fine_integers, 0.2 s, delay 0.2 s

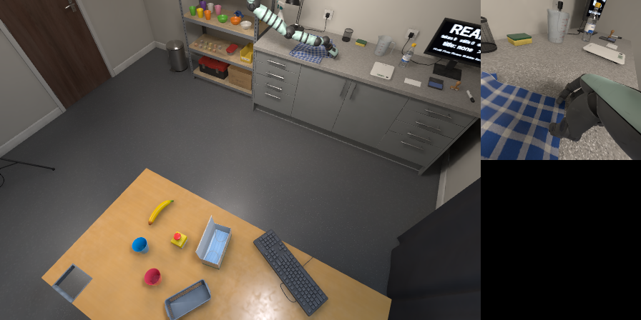R 672 328 75, -16 38 -91, 96 29 -5, 24, tips 15 19 124, 23 73 125, 5 43 74, -11 40 66, -27 37 59. Base. Camera 1042 -2018 1442, -30 51 -80, 87 50 0
67225,32834,7547,-16558,-22100,-2931,2406,1515,1921,12438,2285,7321,12511,500,4332,7407,-1127,3959,6561,-2698,3730,5935,0,0,0

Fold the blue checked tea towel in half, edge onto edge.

67224,32828,7374,-16565,-22103,-2931,2418,1540,1939,12446,2272,7327,12509,500,4353,7476,-1161,3962,6509,-2746,3812,5856,20,18,0
